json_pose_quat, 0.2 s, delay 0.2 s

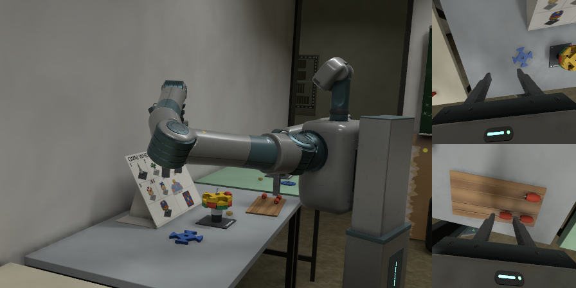R 480 -284 68, 0 1 -100, 46 -89 -1, 52. L 400 443 263, 0 0 -100, 34 -94 0, 75. Base. Camera -627 1360 540, 67 -73 -13, -73 -68 4
{"right": {"position": [0.480, -0.284, 0.068], "rotation": [0.003, -0.972, -0.235, 0.001], "gripper": 0.052}, "left": {"position": [0.400, 0.443, 0.263], "rotation": [0.001, 0.985, 0.175, 0.000], "gripper": 0.075}, "base": [0.000, 0.000, 0.000]}

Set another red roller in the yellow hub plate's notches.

{"right": {"position": [0.481, -0.290, 0.063], "rotation": [0.001, -0.973, -0.229, 0.001]}}
